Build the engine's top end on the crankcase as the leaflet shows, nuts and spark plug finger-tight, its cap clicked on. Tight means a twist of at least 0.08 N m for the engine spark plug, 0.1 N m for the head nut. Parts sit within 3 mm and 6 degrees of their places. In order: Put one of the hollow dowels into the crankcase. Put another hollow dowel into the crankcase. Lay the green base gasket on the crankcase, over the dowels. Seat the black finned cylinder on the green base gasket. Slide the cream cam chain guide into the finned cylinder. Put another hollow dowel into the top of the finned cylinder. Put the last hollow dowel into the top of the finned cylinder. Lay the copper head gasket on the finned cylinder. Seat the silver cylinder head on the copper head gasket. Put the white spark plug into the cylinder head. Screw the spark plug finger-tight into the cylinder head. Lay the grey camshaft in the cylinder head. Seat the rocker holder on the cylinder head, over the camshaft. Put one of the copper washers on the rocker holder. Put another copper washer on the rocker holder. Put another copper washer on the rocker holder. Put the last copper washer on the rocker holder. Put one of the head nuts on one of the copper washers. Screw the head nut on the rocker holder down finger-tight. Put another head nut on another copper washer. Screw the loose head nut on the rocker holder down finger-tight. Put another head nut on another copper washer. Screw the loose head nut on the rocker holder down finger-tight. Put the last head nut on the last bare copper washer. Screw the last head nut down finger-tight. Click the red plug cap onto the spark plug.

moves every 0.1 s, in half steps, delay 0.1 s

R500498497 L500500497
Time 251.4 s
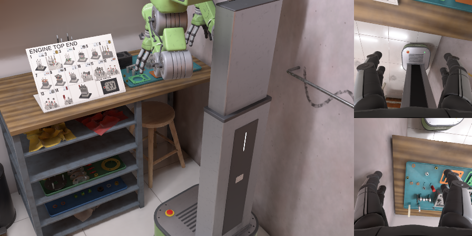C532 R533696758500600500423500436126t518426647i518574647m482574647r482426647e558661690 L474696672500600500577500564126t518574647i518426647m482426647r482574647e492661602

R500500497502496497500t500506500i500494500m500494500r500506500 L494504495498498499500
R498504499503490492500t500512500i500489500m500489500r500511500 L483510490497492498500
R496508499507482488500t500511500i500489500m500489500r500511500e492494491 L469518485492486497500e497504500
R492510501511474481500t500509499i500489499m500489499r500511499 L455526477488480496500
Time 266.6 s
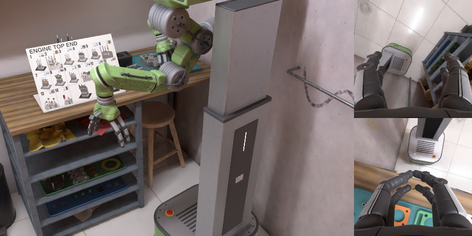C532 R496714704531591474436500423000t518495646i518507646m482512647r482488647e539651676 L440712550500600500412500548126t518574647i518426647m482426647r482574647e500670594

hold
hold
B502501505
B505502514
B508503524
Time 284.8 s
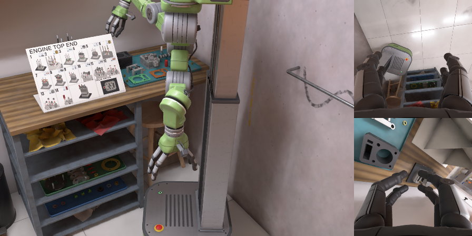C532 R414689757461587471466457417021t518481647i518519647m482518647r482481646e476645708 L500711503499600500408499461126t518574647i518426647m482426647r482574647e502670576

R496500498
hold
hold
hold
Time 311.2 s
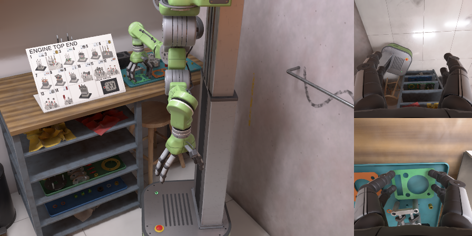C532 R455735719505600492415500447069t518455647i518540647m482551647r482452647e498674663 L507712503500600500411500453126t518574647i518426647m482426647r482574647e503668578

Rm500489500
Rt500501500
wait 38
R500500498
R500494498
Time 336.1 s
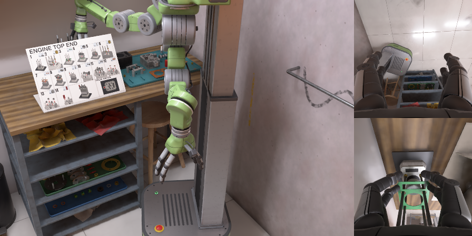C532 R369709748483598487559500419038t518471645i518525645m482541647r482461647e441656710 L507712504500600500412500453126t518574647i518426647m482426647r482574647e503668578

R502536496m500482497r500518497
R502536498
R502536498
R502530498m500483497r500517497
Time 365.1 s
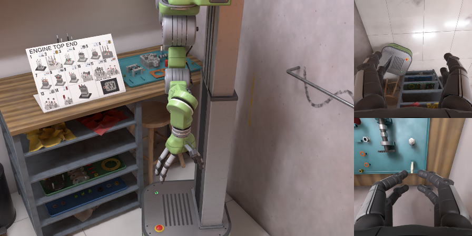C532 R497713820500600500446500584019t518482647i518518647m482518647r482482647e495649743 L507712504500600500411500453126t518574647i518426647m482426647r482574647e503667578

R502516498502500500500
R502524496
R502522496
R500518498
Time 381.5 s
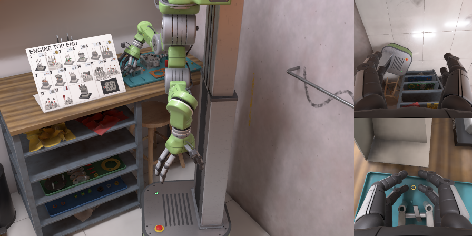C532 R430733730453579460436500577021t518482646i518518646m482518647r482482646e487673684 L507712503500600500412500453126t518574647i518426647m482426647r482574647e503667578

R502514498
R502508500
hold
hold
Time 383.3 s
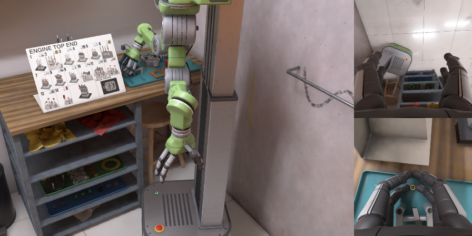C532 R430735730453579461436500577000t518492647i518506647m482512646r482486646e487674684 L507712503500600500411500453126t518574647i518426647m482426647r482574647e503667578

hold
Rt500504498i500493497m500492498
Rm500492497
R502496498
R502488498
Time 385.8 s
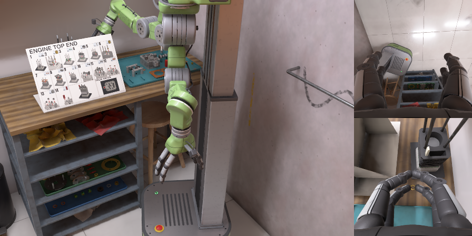C532 R389704744449579465444500583000t518493646i518505646m482511646r482487646e467659704 L507712503500600500411500453126t518574647i518426647m482426647r482574647e503667578

R415416512500512498500
R423416508502512500500
R432418505502512502500
R444428501502510504500
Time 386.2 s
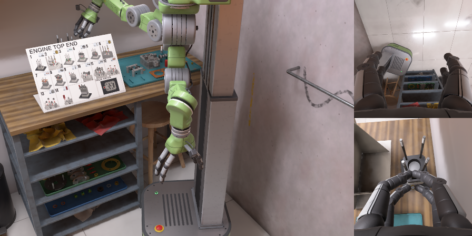C532 R370687747448580469450501587000t518493646i518505646m482511646r482487646e455647710 L507712504500600500412500453126t518574647i518426647m482426647r482574647e503667578

R454442500500508504500
R472474499
R486502499
R496514500502502502500
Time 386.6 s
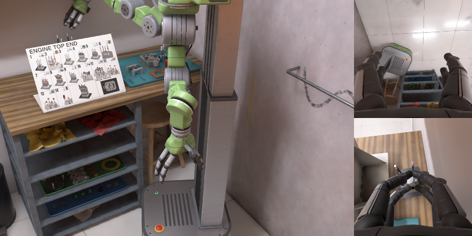C532 R360676747446579472455501589000t518493646i518505646m482511646r482487646e449640712 L507712503500600500411500453126t518574647i518426647m482426647r482574647e503667578

R500512498
hold
hold
hold
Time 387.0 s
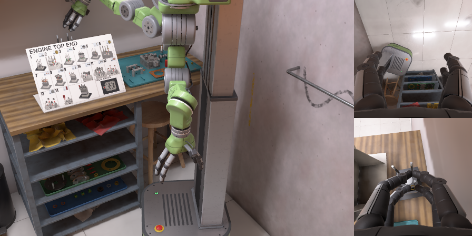C532 R359678747445579473456500590000t518493646i518505646m482511646r482487646e449642712 L507712504500600500412500453126t518574647i518426647m482426647r482574647e503667578

hold
hold
R504498498
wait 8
R494498498
R484498497
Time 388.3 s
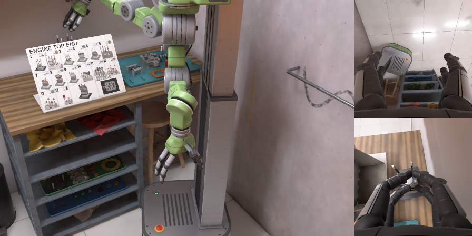C532 R359678747445579473456500590000t518493646i518505646m482511646r482487646e449642712 L507712504500600500412500453126t518574647i518426647m482426647r482574647e503667578

R480498495
R482500495
R490502497
R496504498
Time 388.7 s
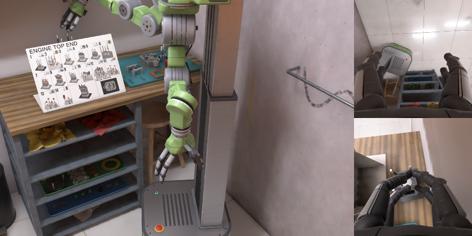C532 R355679747445579473456500590000t518493646i518505646m482511646r482487646e446640712 L507712504500600500411500453126t518574647i518426647m482426647r482574647e503667578

R500504498
R502506498500502500500
R502508498
R502508498
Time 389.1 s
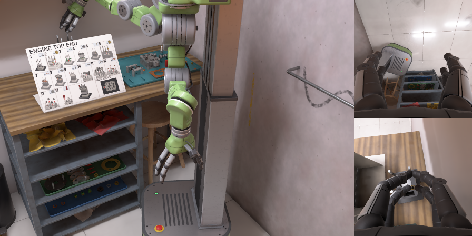C532 R354680747445579473456500590000t518493646i518505646m482511646r482487646e446641712 L507712504500600500412500453126t518574647i518426647m482426647r482574647e503667578

R502508498
R502508498
hold
hold
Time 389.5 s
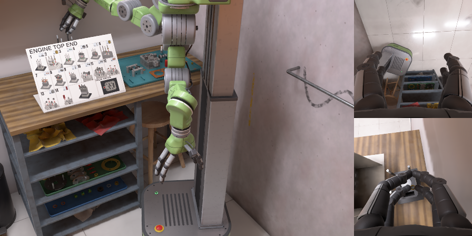C532 R354682747445579473457500590000t518493646i518505646m482511646r482487646e446642712 L507712503500600500412500453126t518574647i518426647m482426647r482574647e503667578

hold
hold
hold
hold
hold
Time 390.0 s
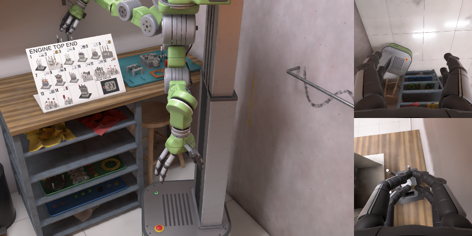C532 R354683747445579473457500590000t518493646i518505646m482511646r482487646e446642712 L507712503500600500412500453126t518574647i518426647m482426647r482574647e503667578

R504510498
R504524498
R502540498
R502550500
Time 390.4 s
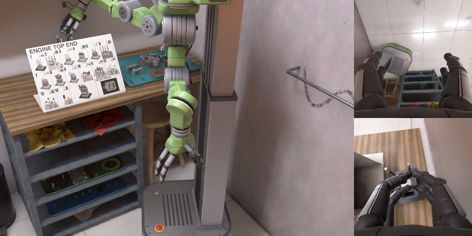C532 R354686747445579473457500590000t518493646i518505646m482511646r482487646e446644712 L507712503500600500412500453126t518574647i518426647m482426647r482574647e503667578

R502558500
R502558498
R502548498
R502536498
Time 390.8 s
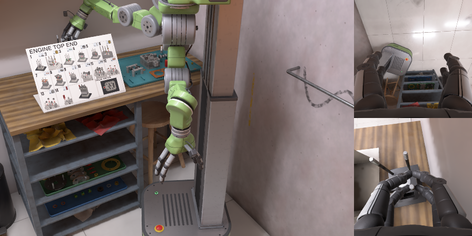C532 R354699747445579473456501590000t518493646i518505646m482511646r482487646e446648712 L507712504500600500412500453126t518574647i518426647m482426647r482574647e503667578

R504522498
R502514498
R502510498
R502510498
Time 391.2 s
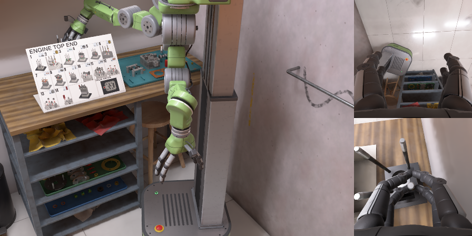C532 R354704747445579473456500590000t518493646i518505646m482511646r482487646e446651712 L507712503500600500412500453126t518574647i518426647m482426647r482574647e503667578

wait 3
Rt500503499i500496498m500494498r500506498
Rt500498500i500502499m500499499r500502499
Rt500492500i500509500m500504500r500497500
Rt500491500i500511500m500506500r500496500
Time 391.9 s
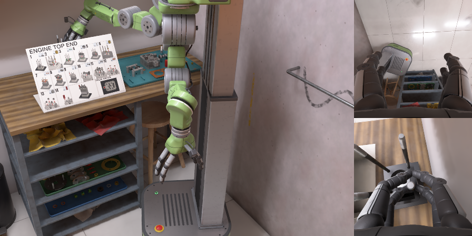C532 R354705747445579473457500590000t518492646i518506646m482511646r482487646e446651712 L507712503500600500411500453126t518574647i518426647m482426647r482574647e503667578

Ri500510501m500506500r500496500
Rm500504500
Rm500501500
Rt500499500
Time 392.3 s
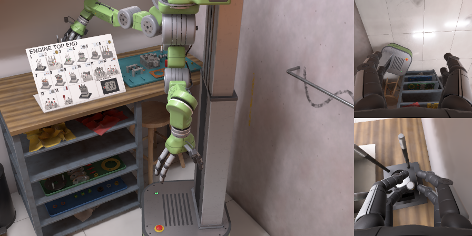C532 R354705747445579473457500590016t518484646i518516646m482517646r482483646e446651712 L507712504500600500411500453126t518574647i518426647m482426647r482574647e503667578

R502494498
R502486498t500498501r500500501
R502476498
R504468498
R504456498
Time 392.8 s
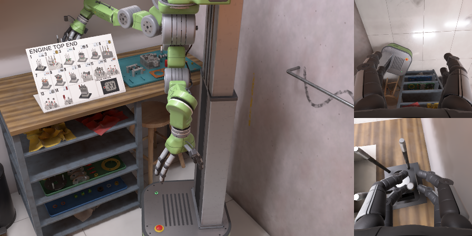C532 R354703747445579473457500590019t518482647i518517647m482517646r482483647e446651712 L507712504500600500412500453126t518574647i518426647m482426647r482574647e503667578

R502444498t500500499
R502430496
R502420496
R502422498
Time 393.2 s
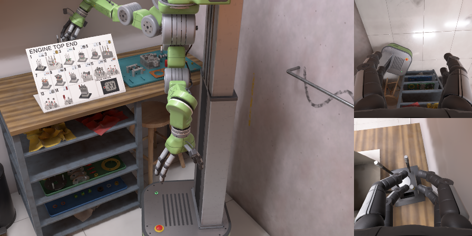C532 R354692747445579473457500590019t518482646i518517647m482517646r482483647e446646712 L507712504500600500411500453126t518574647i518426647m482426647r482574647e503667578

R502432498
R502446500
R502462498
R502476498
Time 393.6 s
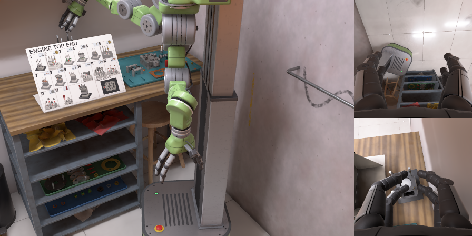C532 R354679747444579473457500590019t518482646i518517647m482517646r482483647e446639712 L507712503500600500412500453126t518574647i518426647m482426647r482574647e503667578

hold
R502494498
hold
hold
R512502507500504498500t500499500i500502500m500502500r500498499
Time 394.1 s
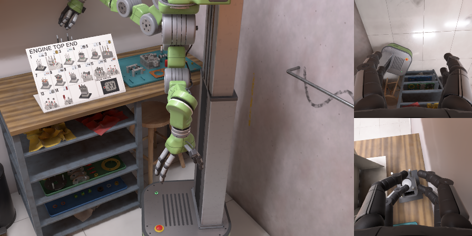C532 R354675747445579473457500590019t518482646i518517647m482517646r482483647e446638712 L507712503500600500412500453126t518574647i518426647m482426647r482574647e503667578

R523506515498510496500
R537508526496518494500i500501500
R548510532494524492500
R562514541493530490500
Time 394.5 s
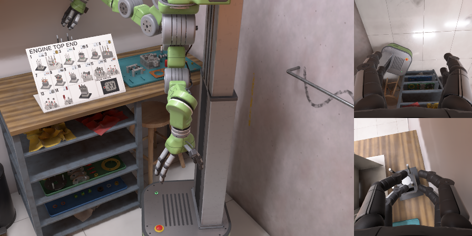C532 R358676750445580476463503593021t518482646i518518647m482519646r482482646e448639713 L507712503500600500411500453126t518574647i518426647m482426647r482574647e503667578

R574518548493538488500
R585520552493544486500
R593520553493548486500
R595522555493550486500
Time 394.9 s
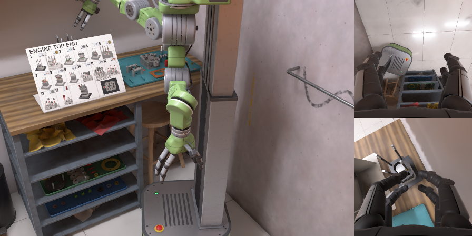C532 R373680760447584486490510599021t518482646i518518647m482519646r482481646e456641712 L507712504500600500412500453126t518574647i518426647m482426647r482574647e503667578

R593522555495550486500
R588522550495546486500
R580520546495542488500
R566516537497536490500
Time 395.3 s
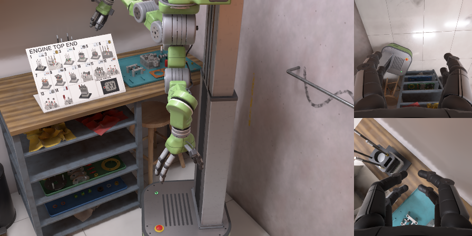C532 R393686772453588500526514595021t518482646i518518647m482519646r482481646e465644710 L507712503500600500412500453126t518574647i518426647m482426647r482574647e503667578

R555512529499528490500
R539506520498520492500
R529506513498514496500
R516502505500508498500
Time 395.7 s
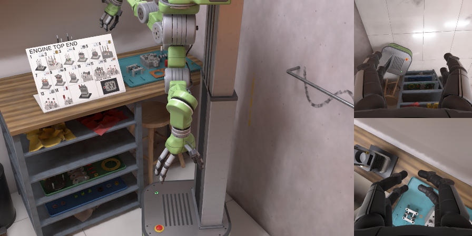C532 R405689780459591507547514587021t518482646i518518647m482519646r482481646e469644710 L507712504500600500412500453126t518574647i518426647m482426647r482574647e503667578

hold
hold
hold
hold
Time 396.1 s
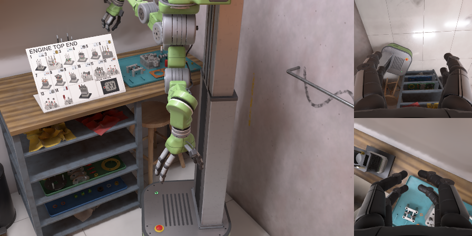C532 R406689780460591509550514585021t518482646i518518647m482519646r482481646e470644709 L507712503500600500412500453126t518574647i518426647m482426647r482574647e503667578

hold
hold
R500498500
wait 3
B502502497
B510508490
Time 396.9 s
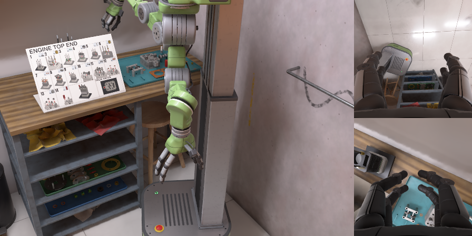C532 R406689781460591509550514585021t518482646i518518647m482519646r482481646e470644710 L507712504500600500412500453126t518574647i518426647m482426647r482574647e503667578

R500496496 B520516479
B531524468
B539531459
B546536452
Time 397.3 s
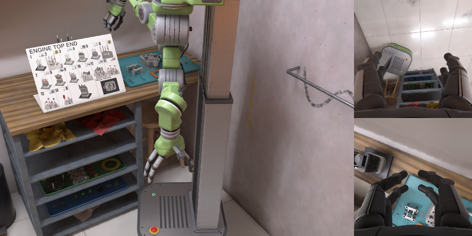C532 R410689781460591511555514582021t518482646i518518647m482519646r482481646e468644705 L495711498499600499409499458126t518574647i518426647m482426647r482574647e494667572

B550538448
B551538446
B549537448
B545535452
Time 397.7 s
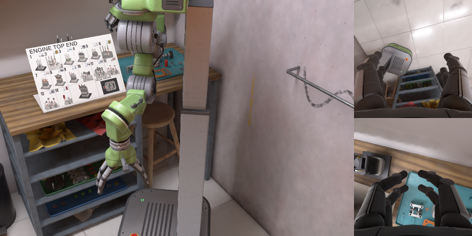C532 R413689777463591517567513573021t518482646i518518647m482519646r482481646e461644695 L456712485500600500404500472126t518574647i518426647m482426647r482574647e468667559

B539530459
B530524467
B520516478
B510508489
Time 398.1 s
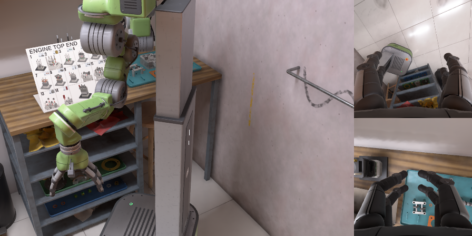C532 R417689774466591521575513565021t518482646i518518647m482519646r482481646e455644687 L423712479500600500401500485126t518574647i518426647m482426647r482574647e445667552

hold
hold
hold
hold
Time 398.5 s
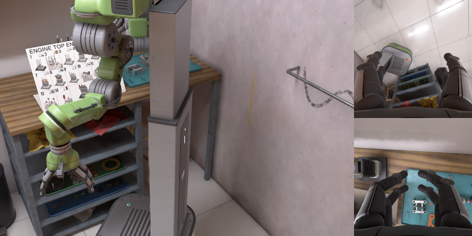C532 R419689774466591522576514563021t518482646i518518647m482519646r482481646e454644686 L419712479500600500401500487126t518574647i518426647m482426647r482574647e441667551

R494498495
hold
hold
hold
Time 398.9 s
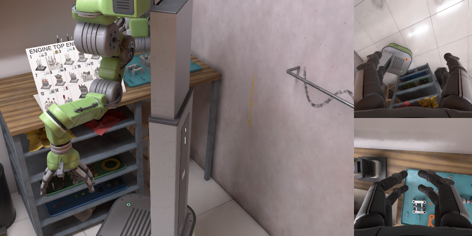C532 R419689774466591522576514563021t518482646i518518647m482519646r482481646e454644686 L419712479500600500401500487126t518574647i518426647m482426647r482574647e441667551

hold
R515502502500506500500e502508501
R531508505499512498500
R549514508497522497500
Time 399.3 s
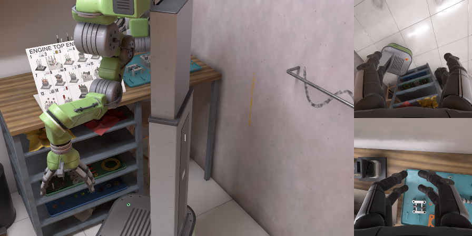C532 R420689775466591522577514562021t518482646i518518647m482519646r482481646e454645686 L419712480500600500401500487126t518574647i518426647m482426647r482574647e441667551

R564516510497528497500
R583522510496536495500
R600528511496544493500
R612532510496550493500
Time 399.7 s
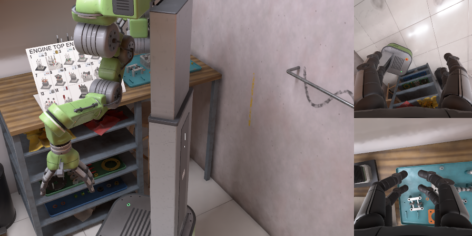C532 R433693777473593526588513545021t518482646i518518647m482519646r482481646e458646685 L419712480500600500401500486126t518574647i518426647m482426647r482574647e441667551

R615536506496552493500
R616538504497554490500
R616540504497554490500
R614540505499554490500
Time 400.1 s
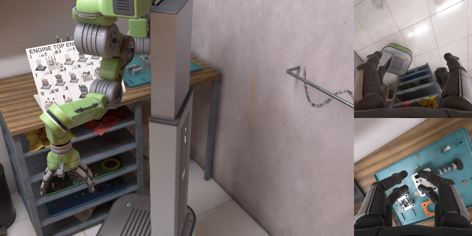C532 R457701779488595530599509509021t518481646i518518647m482519646r482481646e463648684 L419712480500600500401500487126t518574647i518426647m482426647r482574647e441667551

R615540506499556490500
R615540506501556491500
R616538508501556491500
R617536508503556491500
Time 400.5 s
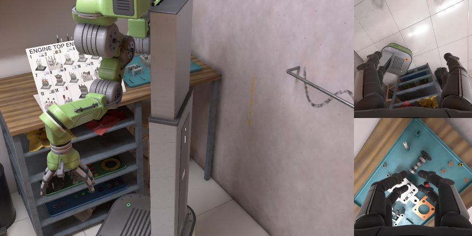C532 R482710781506595529595504469021t518481646i518518647m482519646r482481646e469651686 L419712480500600500401500486126t518574647i518426647m482426647r482574647e441667551

R617532506505556490500
R617530500505554490500
R616526496508552491500
R606524490508546491500
